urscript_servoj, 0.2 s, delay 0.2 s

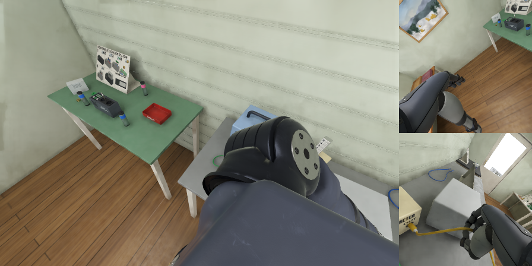R joints -51 8 59 101 6 -105 131, -157 -572 177, -18 -11 -98, -98 11 17, 0, tips 17 41 107, 19 51 108, 7 45 63, -11 43 56, -22 42 51. L joints 72 52 -37 134 70 -114 62, 430 217 573, 0 0 -100, -100 0 0, 96, tips 15 12 123, 21 -106 124, 4 -106 125, -13 -107 122, -28 -104 102. Torso joints 934. Base. Head -58 50. Camera 90 -66 841, 34 -54 -77, -85 -53 0
servoj([-0.8892, 0.1392, 1.0355, 1.7628, 0.1126, -1.8252, 2.2906]) # right
rq_move(255) # right
set_thumb([0.017, 0.041, 0.107]) # right
set_index([0.019, 0.051, 0.108]) # right
set_middle([0.007, 0.045, 0.063]) # right
set_ring([-0.011, 0.043, 0.056]) # right
set_little([-0.022, 0.042, 0.051]) # right
servoj([1.2521, 0.9087, -0.6381, 2.3342, 1.2194, -1.9838, 1.0845]) # left
rq_move(0) # left
set_thumb([0.015, 0.012, 0.123]) # left
set_index([0.021, -0.106, 0.124]) # left
set_middle([0.004, -0.106, 0.125]) # left
set_ring([-0.013, -0.107, 0.122]) # left
set_little([-0.028, -0.104, 0.102]) # left
set_torso([0.934])
set_base([0.000, 0.000, 0.0000])
set_head([-1.0111, 0.8718])

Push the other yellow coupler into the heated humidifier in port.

servoj([-0.8858, 0.1366, 1.0371, 1.7633, 0.1071, -1.8244, 2.2890]) # right
set_thumb([0.019, 0.051, 0.101]) # right
set_index([0.021, 0.042, 0.102]) # right
set_ring([-0.010, 0.043, 0.056]) # right
set_little([-0.021, 0.041, 0.051]) # right
servoj([1.2445, 0.9092, -0.6331, 2.3369, 1.2165, -1.9838, 1.0831]) # left
set_torso([0.937])
set_head([-1.0085, 0.8712])
